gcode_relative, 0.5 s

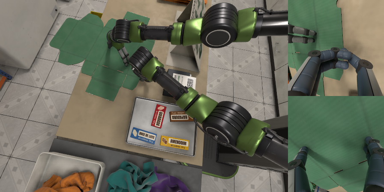R 809 -256 16, -1 1 -100, -86 51 1, 126, tips 0 -75 145, 12 73 147, -12 73 147. L 665 -166 28, 34 -36 -87, -86 25 -44, 0, tips 0 19 149, 12 19 116, -12 18 115. Base. Camera 590 201 727, 3 -34 -94, -97 -24 5

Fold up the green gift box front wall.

T1 G91 G1 X-0.3 Y0.1 Z-0.1 A0.2 B0.2 C-0.2 S116.7
T1 M100 (index) 0.0 0.4 -1.2
T1 M100 (middle) 0.0 0.9 -0.5
T2 G91 G1 X0.6 Y-0.3 Z-0.3 A0.0 B0.0 C0.0 S0.3
T2 M100 (thumb) 0.0 -26.0 -10.8
